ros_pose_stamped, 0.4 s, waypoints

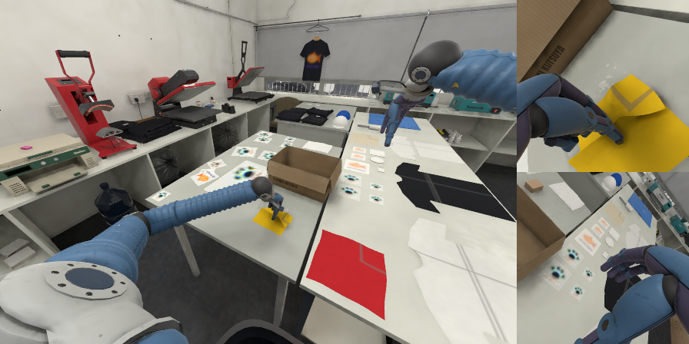R 781 -61 428, 0 0 -100, 100 0 0, 116, tips 15 -27 139, 23 111 142, 6 111 142, -11 112 137. L 622 267 17, -8 1 -100, -98 16 8, 0, tips 17 -33 144, 15 -48 142, 6 -37 76, -9 -34 60. Camera 80 46 649, 73 41 -54, 49 -87 -1
right_pose: {position: {x: 0.7806, y: -0.0611, z: 0.4283}, orientation: {x: 0.707, y: 0.707, z: -0.002, w: 0.001}}
right_gripper: {position: 0.1162}
right_thumb: {thumb_x: 0.0150, thumb_y: -0.0270, thumb_z: 0.1387}
right_index: {index_x: 0.0230, index_y: 0.1107, index_z: 0.1422}
right_middle: {middle_x: 0.0061, middle_y: 0.1110, middle_z: 0.1421}
right_ring: {ring_x: -0.0106, ring_y: 0.1115, ring_z: 0.1375}
left_pose: {position: {x: 0.6223, y: 0.2668, z: 0.0170}, orientation: {x: 0.648, y: -0.761, z: -0.030, w: 0.027}}
left_gripper: {position: 0.0000}
left_thumb: {thumb_x: 0.0165, thumb_y: -0.0332, thumb_z: 0.1438}
left_index: {index_x: 0.0148, index_y: -0.0477, index_z: 0.1423}
left_middle: {middle_x: 0.0063, middle_y: -0.0375, middle_z: 0.0763}
left_ring: {ring_x: -0.0086, ring_y: -0.0336, ring_z: 0.0597}

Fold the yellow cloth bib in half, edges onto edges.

right_pose: {position: {x: 0.7804, y: -0.0613, z: 0.4286}, orientation: {x: 0.707, y: 0.707, z: -0.002, w: 0.001}}
left_pose: {position: {x: 0.6177, y: 0.2669, z: 0.0349}, orientation: {x: 0.648, y: -0.761, z: -0.029, w: 0.026}}
left_thumb: {thumb_x: 0.0174, thumb_y: -0.0672, thumb_z: 0.1371}
left_index: {index_x: 0.0206, index_y: -0.0187, index_z: 0.1254}
left_middle: {middle_x: 0.0064, middle_y: -0.0373, middle_z: 0.0728}
left_ring: {ring_x: -0.0087, ring_y: -0.0356, ring_z: 0.0577}
